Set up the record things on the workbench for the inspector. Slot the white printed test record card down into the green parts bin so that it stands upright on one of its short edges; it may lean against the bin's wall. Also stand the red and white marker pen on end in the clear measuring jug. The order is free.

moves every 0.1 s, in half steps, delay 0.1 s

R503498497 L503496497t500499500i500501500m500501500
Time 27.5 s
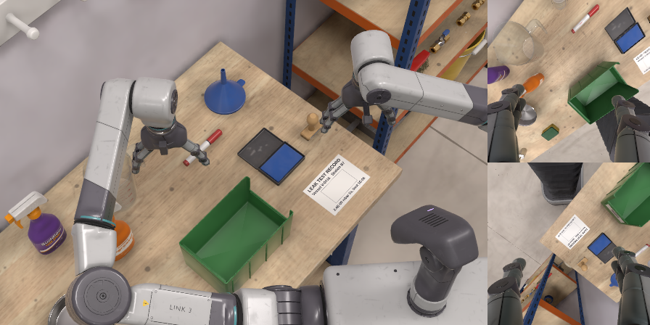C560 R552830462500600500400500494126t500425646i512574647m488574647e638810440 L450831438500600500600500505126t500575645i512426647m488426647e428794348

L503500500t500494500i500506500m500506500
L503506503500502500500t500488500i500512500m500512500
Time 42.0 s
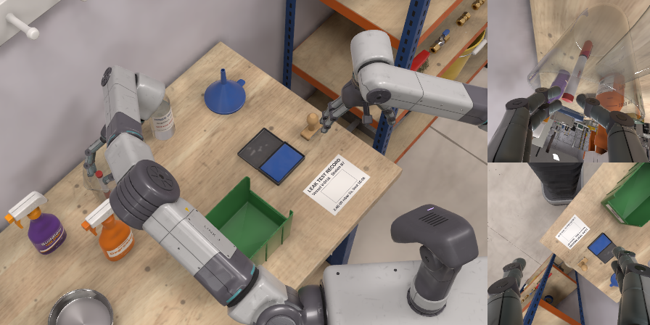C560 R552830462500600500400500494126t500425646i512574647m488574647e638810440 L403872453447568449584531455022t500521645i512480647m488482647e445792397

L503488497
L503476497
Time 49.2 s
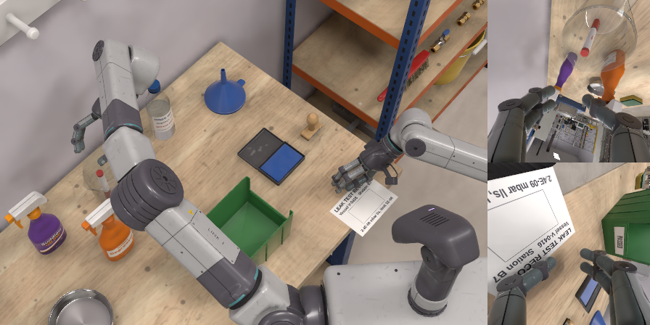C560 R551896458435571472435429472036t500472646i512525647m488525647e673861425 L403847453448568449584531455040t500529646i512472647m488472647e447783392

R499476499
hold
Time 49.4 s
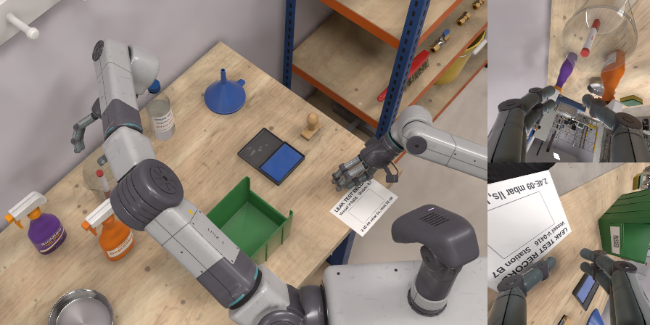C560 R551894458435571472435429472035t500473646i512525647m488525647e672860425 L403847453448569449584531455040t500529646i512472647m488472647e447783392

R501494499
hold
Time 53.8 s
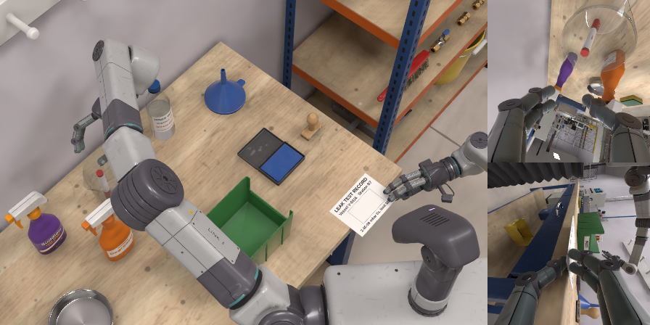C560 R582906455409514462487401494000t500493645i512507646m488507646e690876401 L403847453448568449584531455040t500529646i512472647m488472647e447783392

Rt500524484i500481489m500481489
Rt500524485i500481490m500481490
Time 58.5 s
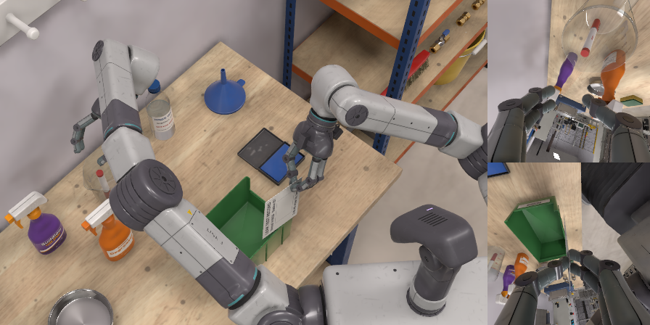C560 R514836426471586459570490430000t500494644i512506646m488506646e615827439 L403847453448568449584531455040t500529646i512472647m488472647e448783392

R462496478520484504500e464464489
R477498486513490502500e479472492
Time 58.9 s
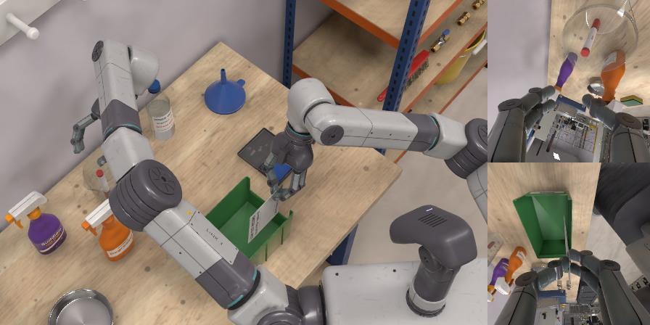C560 R506836422474591467577499437000t500494644i512506646m488506646e610821437 L403847453448568449584531455040t500529646i512472647m488472647e448782392

R504498499
R503494497501500501500
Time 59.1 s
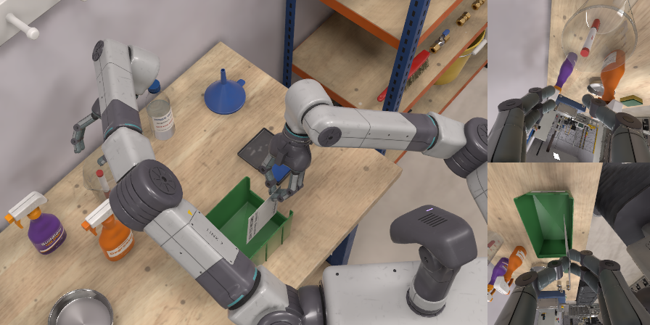C560 R506836422474591467577499437000t500494644i512506646m488506646e610821438 L403847453448568449584531455040t500529646i512472647m488472647e448783392

R502498496
R502508496
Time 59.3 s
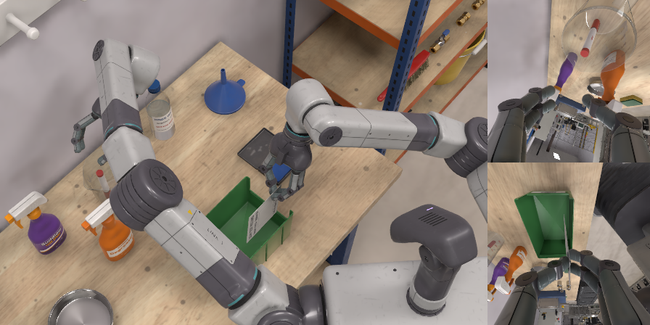C560 R506836422473591467577500437000t500494644i512506646m488506646e610821438 L403847453448568449584531455040t500529646i512472647m488472647e448783392

R503520497
R503538497
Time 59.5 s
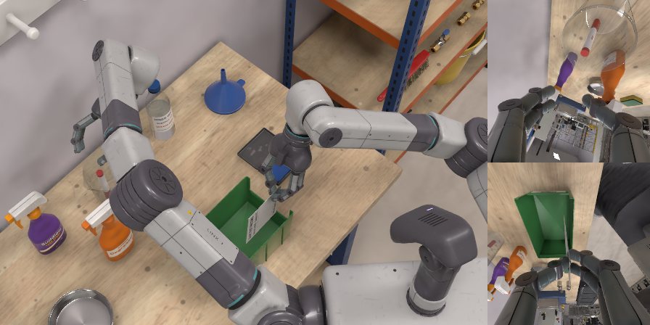C560 R506837422473591468577500437000t500494644i512506646m488506646e611822438 L403847453448569449584531455040t500529646i512472647m488472647e448783392

R503558497
R501568499
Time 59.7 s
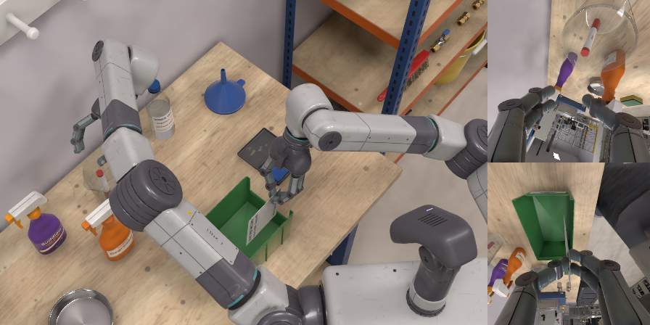C560 R506842422473591467577500437000t500494644i512506646m488506646e612826438 L403847453448569449584531455040t500529646i512472647m488472647e448783392

R501574499
R503574497e511536501
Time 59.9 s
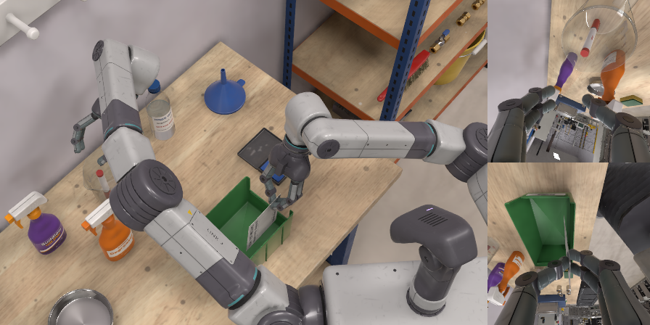C560 R506850422473591467577500437000t500494644i512506646m488506646e613831439 L403847453448568449584531455040t500529646i512472647m488472647e448783392

R503572497e510532499
R503560497e507528499
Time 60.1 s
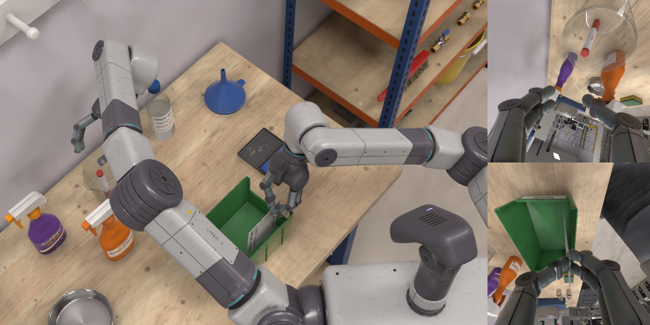C560 R506857422473591467577500437000t500494644i512506646m488506646e614833439 L403847453448568449584531455040t500529646i512472647m488472647e448783392

R503550497
R503534497
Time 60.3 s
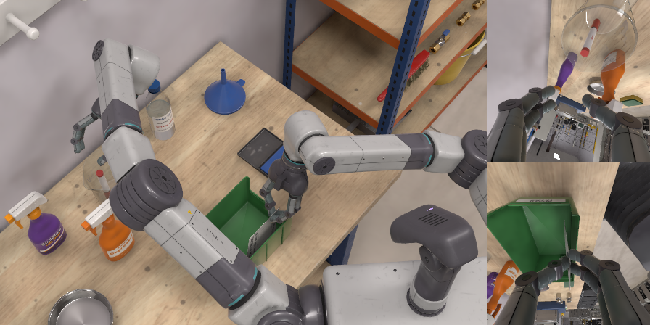C560 R506865422473591467577500437000t500494644i512506646m488506646e615837439 L403847453448569449584531455040t500529646i512472647m488472647e448783392

R503522497
R503510497
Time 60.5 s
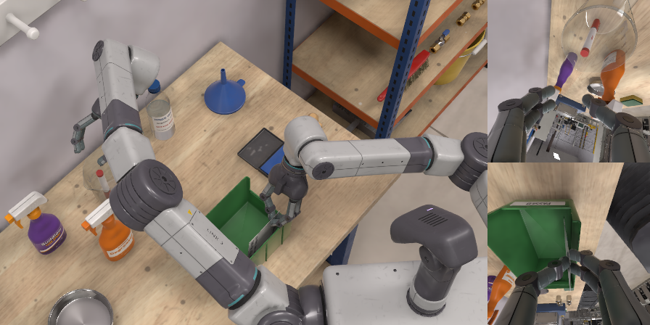C560 R506869422473591467577500437000t500494644i512506646m488506646e616839438 L403847453448568449584531455040t500529646i512472647m488472647e448783392

R503504497
R501500499
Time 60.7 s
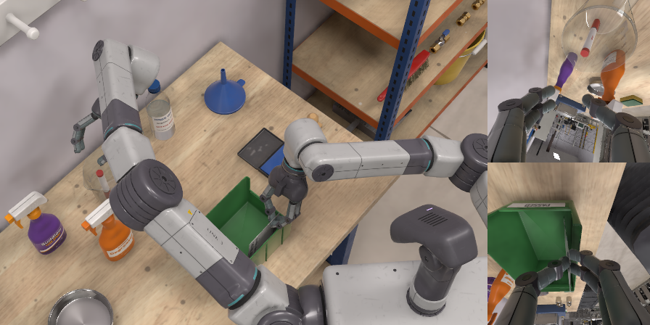C560 R506870422473591467577500437000t500494644i512506646m488506646e616839438 L403847453448569449584531455040t500529646i512472647m488472647e448783392

hold
hold
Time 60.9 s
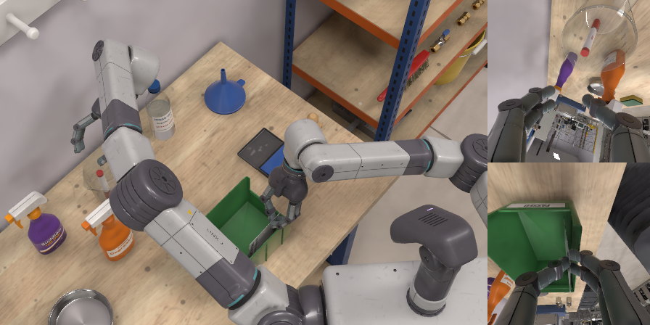C560 R506870422473591467577500437000t500494644i512506646m488506646e616839438 L403847453448569449584531455040t500529646i512472647m488472647e448783392

hold
Rt500512494i500490496m500490496
Rt500501500i500499500m500499500
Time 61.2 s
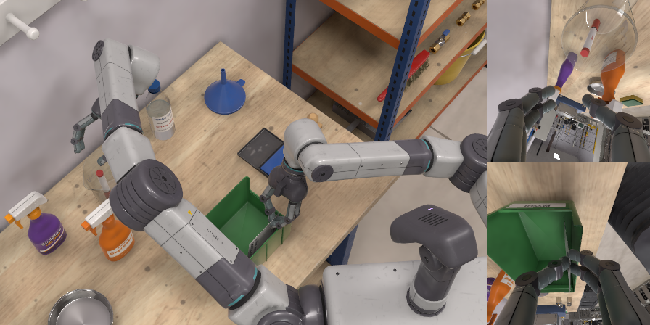C560 R506870422473591467577500437000t500494644i512506646m488506646e616839438 L403847453448569449584531455040t500529646i512472647m488472647e448783392

Rt500499500i500501500m500501500
R503498497t500498500i500501500m500501500
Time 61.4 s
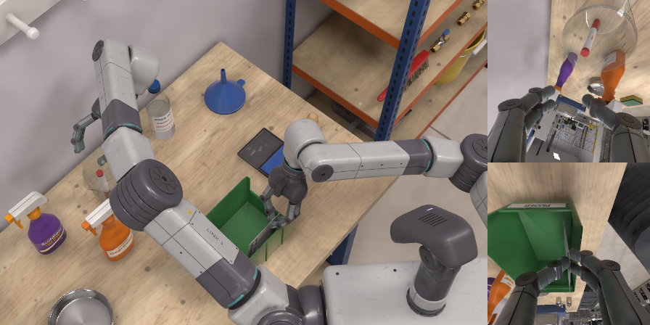C560 R506870422473591467577500437000t500493645i512507646m488507647e616839438 L403847453448569449584531455040t500529646i512472647m488472647e448783392

Rt500498499i500502499m500502499
Ri500502499m500502499
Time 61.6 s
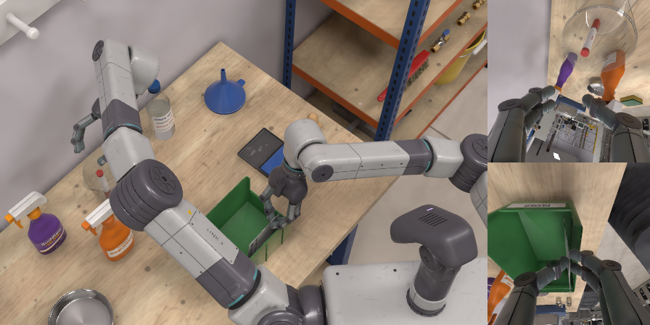C560 R506870422473591467577500437000t500492645i512508646m488508646e616839438 L403847453448569449584531455040t500529646i512472647m488472647e448783392

Rt500499499
Rt500499500
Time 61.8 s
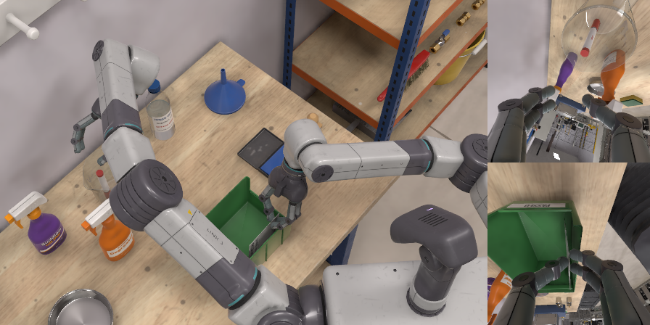C560 R506870422473591467577500437001t500491644i512509645m488509645e616839438 L403847453448569449584531455040t500529646i512472647m488472647e448783392

R503494497t500498501i500502501m500502501
R503488497t500497501
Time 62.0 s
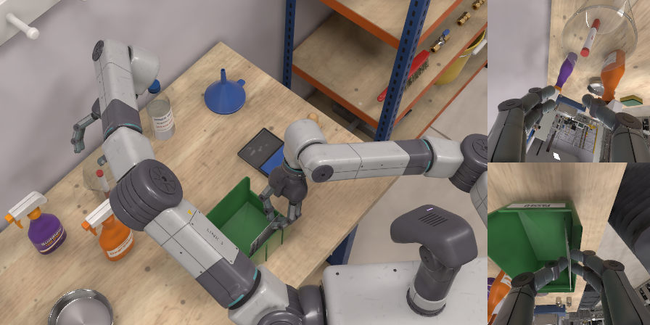C560 R506870422473591467577500437003t500490644i512510646m488510646e616839438 L403847453448569449584531455040t500529646i512472647m488472647e448783392

R503478500t500491501i500508501m500508501
R505466503t500487501i500512501m500512501
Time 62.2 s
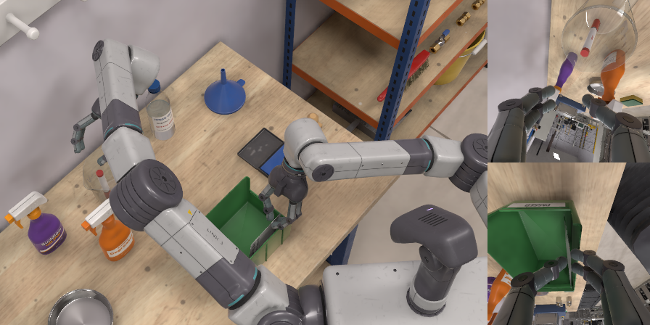C560 R506868422473591467577500437007t500487645i512512646m488512646e616838439 L403847453448568449584531455040t500529646i512472647m488472647e448783392

R508448503i500511500m500511500
R510430505
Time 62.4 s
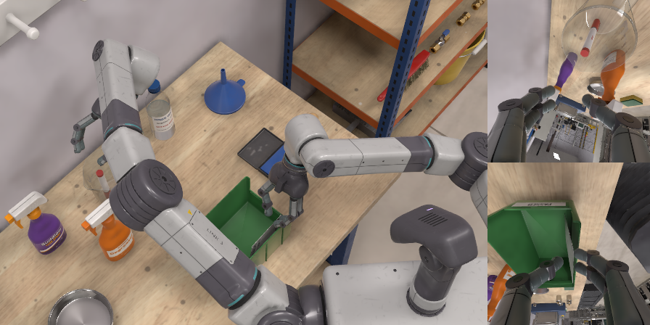C560 R507863423473591467577500437024t500479645i512520647m488520647e616836439 L403847453448568449584531455040t500529646i512472647m488472647e448783392

R511418506t500497500
R511416509e492454500
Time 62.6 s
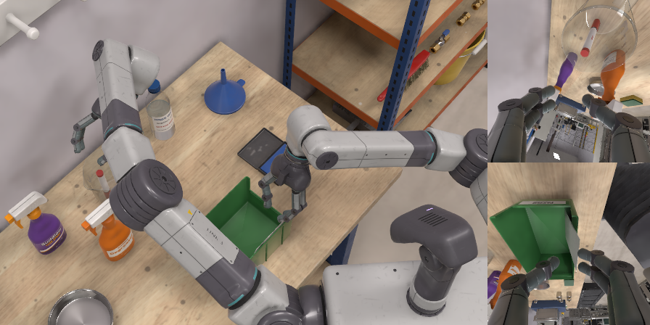C560 R508855424473591468577500437029t500477645i512522646m488522646e615832439 L403847453448568449584531455040t500529646i512472647m488472647e448783392

R509426508e492456500
R507444505
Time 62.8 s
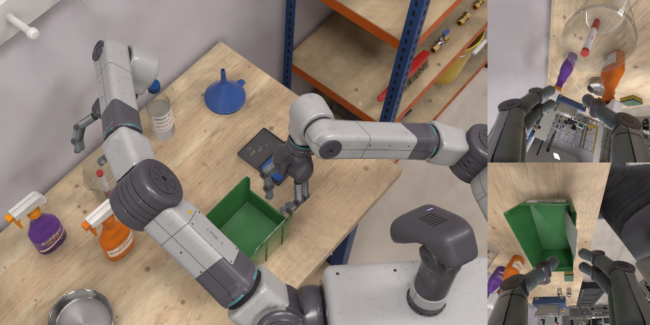C560 R508847425473591468577500437030t500476645i512523646m488523646e615827439 L403847453448569449584531455040t500529646i512472647m488472647e448782392

R507470502
R506482500
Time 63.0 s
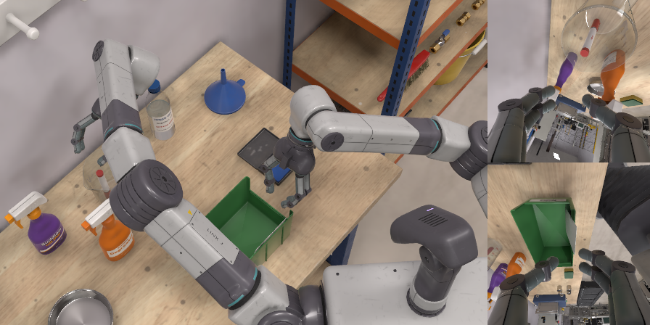C560 R509843426473591467577500437030t500476645i512523646m488523646e614826439 L403847453448569449584531455040t500529646i512472647m488472647e448783392

hold
hold
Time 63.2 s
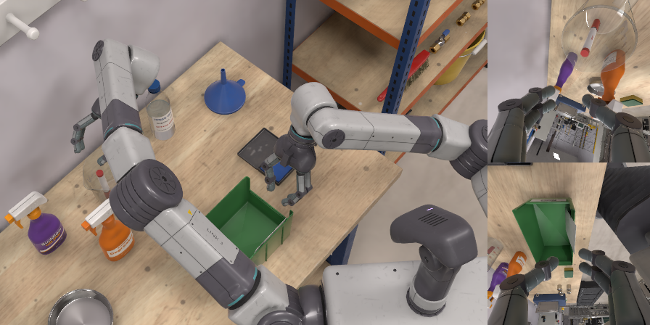C560 R509843426473591467577500437030t500476645i512523646m488523646e614825439 L403847453448568449584531455040t500529646i512472647m488472647e448783392

hold
hold
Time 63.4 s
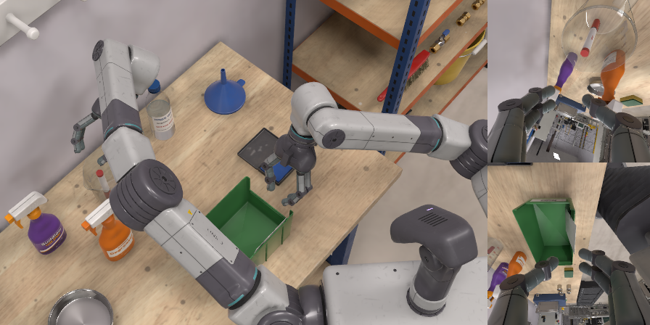C560 R509843426473591467577500437030t500476645i512523646m488523646e614825439 L403847453448568449584531455040t500529646i512472647m488472647e448783392

hold
hold
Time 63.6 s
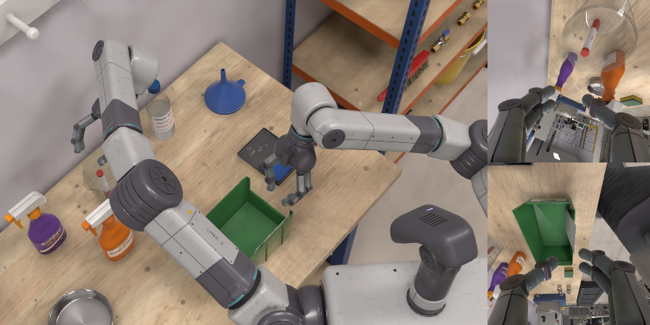C560 R509843426473591467577500437030t500476645i512523646m488523646e614825439 L403847453448569449584531455040t500529646i512472647m488472647e448783392

hold
hold
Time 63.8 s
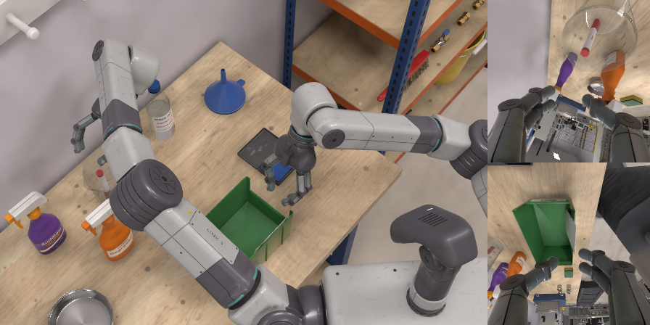C560 R509843426473591467577500437030t500476645i512523646m488523646e614825439 L403847453448569449584531455040t500529646i512472647m488472647e448783392

done
